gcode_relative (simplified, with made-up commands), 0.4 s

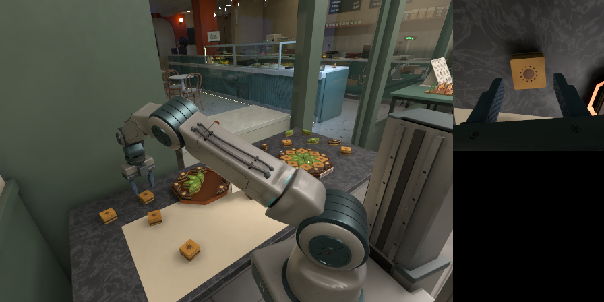R 430 -558 920, 0 0 -100, -88 -47 0, 58. Base. Camera 331 231 1415, -27 -86 -44, -94 33 -6

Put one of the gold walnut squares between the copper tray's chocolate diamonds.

G91 G1 X0.4 Y-0.7 Z-7.7
